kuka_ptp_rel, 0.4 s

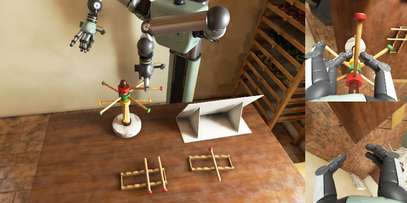R joints 147 57 -123 124 -74 6 135, 537 -295 403, 50 0 -87, 82 31 47, 48, tips 0 -34 145, 23 32 146, 0 31 147, -23 102 129. L joints 126 23 -116 105 -71 29 31, 505 102 307, 0 0 -100, 75 66 0, 15, tips 0 18 144, 23 -79 144, 0 -15 146, -23 -80 144. Torso joints 728. Base. Camera 1220 646 1036, -60 -42 -68, -59 81 2

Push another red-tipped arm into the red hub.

R: PTP_REL {A1 0.06, A2 0.01, A3 0.03, A4 0.03, A5 -0.04, A6 0.05, A7 0.02}
R: GRIP(47.7)
L: PTP_REL {A1 0.76, A2 -0.26, A3 -0.71, A4 0.11, A5 0.74, A6 0.55, A7 0.28}
L: GRIP(18.2)
L: SET_thumb({thumb_x 0.0, thumb_y 0.0, thumb_z 1.1})
L: SET_index({index_x 0.0, index_y -20.0, index_z -12.9})
L: SET_middle({middle_x 0.0, middle_y -1.8, middle_z -0.2})
L: SET_ring({ring_x 0.0, ring_y -19.6, ring_z -13.1})
